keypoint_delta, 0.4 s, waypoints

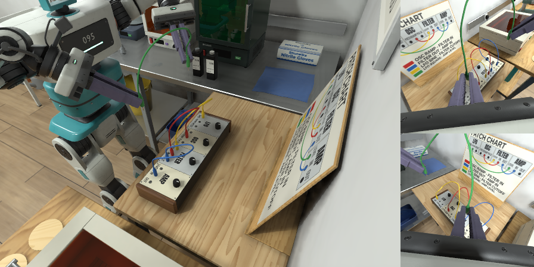R -174 348 493, 76 64 14, 18 0 -98, 10. L -57 349 704, 27 64 -72, -93 -1 -36, 10. Base. Camera 657, -3 69 72, 100 4 0

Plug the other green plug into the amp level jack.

R502501499501499490497500510 L502501499508500504489500497 B477500500
